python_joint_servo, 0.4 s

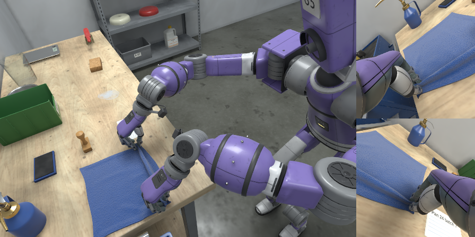R joints 113 48 -65 87 58 -75 39, 664 -258 170, 2 1 -100, 100 -5 2, 0, tips 15 34 125, 22 49 125, 4 49 125, -13 47 121. L joints 132 11 -94 71 65 -70 62, 674 -29 170, 2 0 -100, -100 6 -2, 2, tips 15 -32 125, 21 -49 125, 4 -49 126, -12 -47 122. Torso joints 299. Camera 715 290 767, -28 -67 -69, -88 47 -10
right.servo_j([1.980, 0.842, -1.136, 1.514, 1.014, -1.316, 0.675])
right.gripper.move(0.000)
right.move_thumb(0.015, 0.034, 0.125)
right.move_index(0.022, 0.049, 0.125)
right.move_middle(0.004, 0.049, 0.125)
right.move_ring(-0.013, 0.047, 0.121)
left.servo_j([2.307, 0.198, -1.639, 1.239, 1.132, -1.225, 1.083])
left.gripper.move(0.002)
left.move_thumb(0.015, -0.032, 0.125)
left.move_index(0.021, -0.049, 0.125)
left.move_middle(0.004, -0.049, 0.126)
left.move_ring(-0.012, -0.047, 0.122)
torso.move(0.299)

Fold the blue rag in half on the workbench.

right.servo_j([2.027, 0.842, -1.155, 1.511, 1.041, -1.336, 0.673])
right.move_thumb(0.021, 0.078, 0.101)
right.move_index(0.018, 0.023, 0.111)
right.move_middle(0.005, 0.038, 0.118)
right.move_ring(-0.012, 0.047, 0.121)
left.servo_j([2.328, 0.196, -1.622, 1.233, 1.151, -1.248, 1.065])
left.gripper.move(0.000)
left.move_thumb(0.021, -0.078, 0.101)
left.move_index(0.018, -0.025, 0.112)
left.move_middle(0.005, -0.039, 0.119)
